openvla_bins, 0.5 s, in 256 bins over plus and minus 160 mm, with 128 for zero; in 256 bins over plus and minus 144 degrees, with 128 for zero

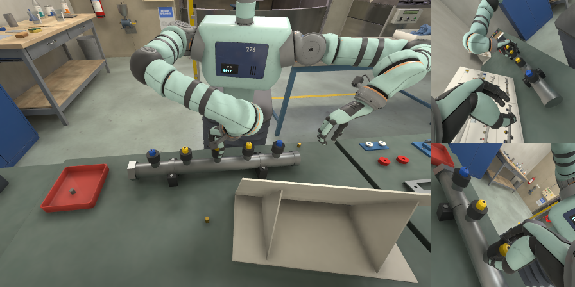R 6 24 617, 1 76 65, -46 -57 67, 29, tips 17 19 104, 18 60 105, 6 60 104. L 312 -14 536, 0 76 65, 94 -22 25, 25, tips 13 -21 105, 20 -58 106, 6 -58 106. Base. Camera 528, 0 -76 -65

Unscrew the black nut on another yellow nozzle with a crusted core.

128 128 128 128 88 93 43 125 121 134 128 132 130 128 132 131 128 128 128 128 128 128 77 128 128 128 128 128 128 128 128 128 128 128 128
